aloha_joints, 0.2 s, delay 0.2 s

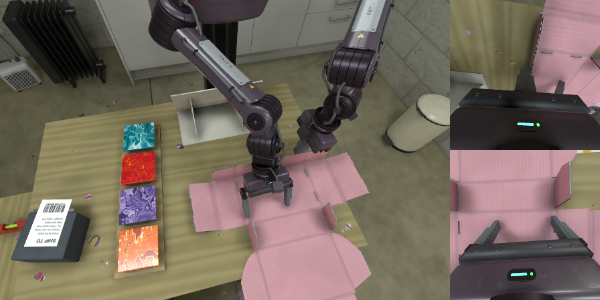R joints 89 -1 -120 41 -47 0 -42, 729 -37 18, 50 3 -87, 5 -100 0, 110. L joints 98 19 -112 64 -66 24 51, 598 95 69, 0 -21 -98, 100 4 -1, 0. Torso joints 689. Base. Camera 889 -203 668, -49 12 -86, 22 97 1
[1.715, 0.329, -1.954, 1.119, -1.160, 0.416, 0.889, 0.00, 1.546, -0.025, -2.089, 0.714, -0.828, -0.008, -0.741, 1.00, 0.689, 0.000, 0.000, 0.000]

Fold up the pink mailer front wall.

[1.637, 0.201, -2.016, 0.831, -1.109, 0.518, 0.783, 0.05, 1.504, -0.052, -2.111, 0.652, -0.822, 0.042, -0.781, 1.00, 0.688, 0.000, 0.000, 0.000]
